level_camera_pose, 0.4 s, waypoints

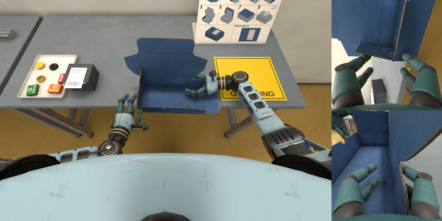R 110 569 380, -95 30 8, 8 -3 100, 40, tips 19 -28 131, 19 28 131, -19 28 131, -19 -28 131. L -132 518 259, 16 33 93, 13 93 -35, 65, tips 19 40 131, 19 -41 131, -19 -40 131, -19 40 131. Base. Head 0 66. Camera 1419, 0 91 41, 100 0 0
R527642345405530508508497600040t500500500i500500500m500500500r500500500 L467630315516533593513593465065t500500500i500500500m500500500r500500500 B500500500 E500500

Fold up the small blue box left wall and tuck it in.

R527644345405531509508496600025i500493498m500498500r500499500 L470632317544538581484592465063i500501500
